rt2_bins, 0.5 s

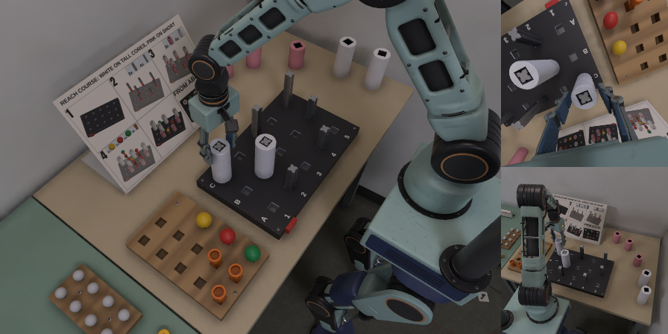R 495 143 151, 0 0 -100, 16 99 0, 62. Camera 84 574 929, 33 -46 -82, -80 -59 0

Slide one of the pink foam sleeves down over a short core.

0 135 88 189 128 127 126 140
